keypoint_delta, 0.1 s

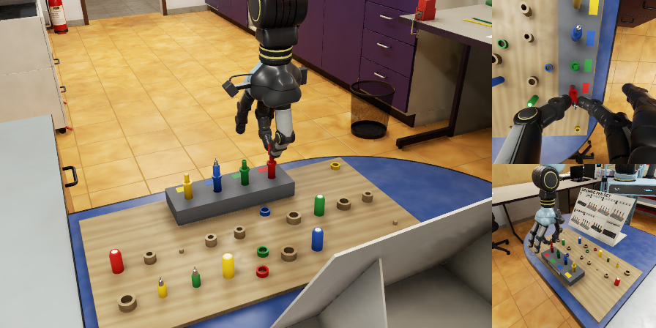R 38 442 864, -4 100 6, -38 -7 92, 7, tips 0 -16 175, 30 94 176, 0 15 178, -30 95 176. Camera 566, -2 49 87, 100 3 0

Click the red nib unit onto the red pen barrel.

R499502501498500505503501493t500514494i500500500m500477489r500500500
